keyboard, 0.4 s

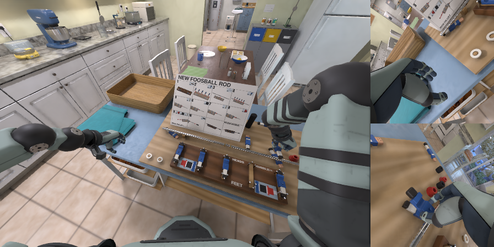R 446 515 317, 1 100 3, 99 -1 -14, 10, tips 13 23 104, 13 54 105, 6 38 53, -8 36 47. L -296 474 297, 0 100 -1, -33 -1 -95, 38, tips 12 -14 104, 18 -65 105, 3 -65 105, -10 -65 102. Base. Camera 1412, 0 74 68, 100 0 0

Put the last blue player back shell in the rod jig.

R> a94 r14 s69 i1 e6 x10
